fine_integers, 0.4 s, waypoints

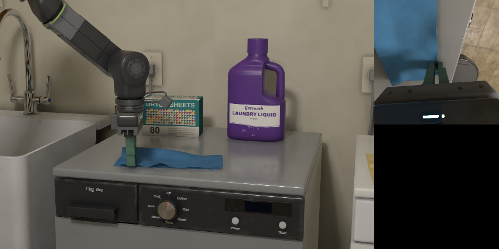R 465 360 868, 0 0 -100, 22 -97 0, 8. Camera 985 -994 1248, -27 94 -20, 96 27 0
46508,35988,86790,31210,3555,-12,754

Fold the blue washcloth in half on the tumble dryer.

46421,36241,86705,31215,3554,-8,807
